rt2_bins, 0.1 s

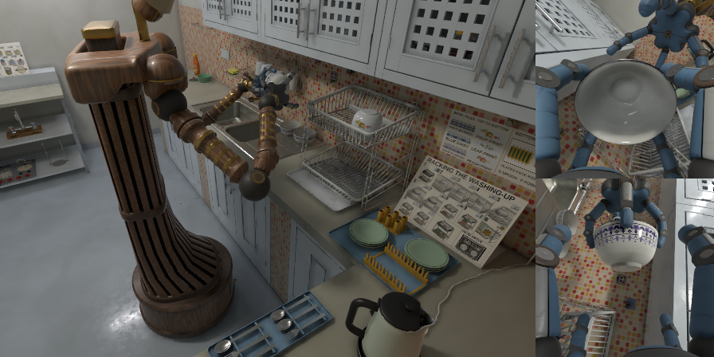R 615 25 473, 49 86 -12, 56 -21 80, 195, tips 0 -110 179, 110 0 179, 0 109 179, -110 0 179. L 640 158 455, 37 -91 19, -92 -38 0, 141, tips 0 81 179, 79 -1 179, 0 -79 179, -81 0 179. Base. Camera 78 -1462 980, 25 80 -54, 95 -31 0

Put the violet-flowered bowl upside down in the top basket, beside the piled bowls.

0 133 136 126 128 128 128 1 128 128 128 128 128 128 128 128 128 128 128 128 128 128 128 128 128 128 91 127 128 128 127 129 128 130 129 128 128 128 128 128 128 128
